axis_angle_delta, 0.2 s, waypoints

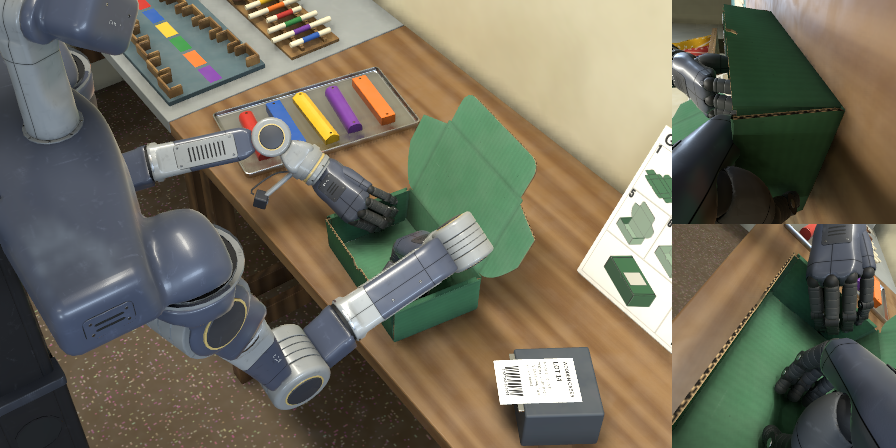R 498 -67 16, 1 1 -100, 13 99 1, 32, tips 15 26 123, 21 73 125, 3 73 125, -13 75 122, -27 77 110. L 540 87 26, 72 -13 -68, 14 99 -5, 5, tips 14 -37 123, 21 -57 124, 4 -58 124, -13 -58 122, -28 -59 109. Base. Camera -173 -942 1259, 37 61 -70, 84 -54 -3

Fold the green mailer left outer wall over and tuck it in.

right position: -0.2 -0.1 -1.1; rotation: -0.38 0.89 0.24 0.9; gripper: 3.9; thumb: -0.1 -0.5 0.1; index: 0.0 0.1 0.1; middle: 0.0 0.1 0.1
left position: 0.0 -0.2 0.0; rotation: -0.18 -0.76 -0.62 1.3; gripper: 0.0; thumb: 0.0 -0.1 0.0; index: 0.1 0.1 0.0; middle: 0.0 0.1 0.0; ring: 0.0 0.0 0.0
base: 0.0 0.0 0.0
